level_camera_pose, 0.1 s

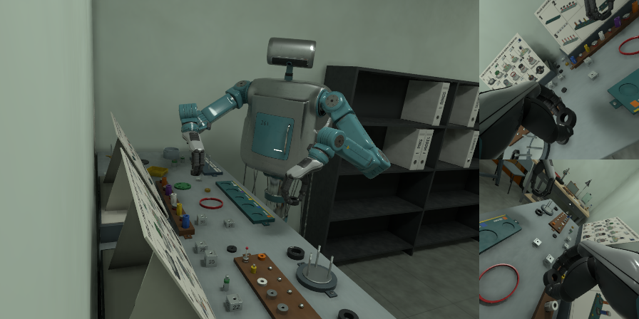R -127 361 1132, 0 100 0, 36 0 -93, 28, tips 15 23 124, 24 67 125, 6 66 125. L 210 369 955, 0 100 0, 87 0 50, 32, tips 15 -21 124, 24 -70 125, 6 -67 125. Base. Camera 514, 3 26 96, 100 -10 0
R468590533500600500536500407028t500500500i500500500m500500500 L553592489500600500587500550032t500500500i500500500m500500500 B500500500

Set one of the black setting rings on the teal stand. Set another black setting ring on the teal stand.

R468590533500600500536500407014t502517496i499491497m500493498 L546592498500600500590500543017t501482496i499510498m500506498
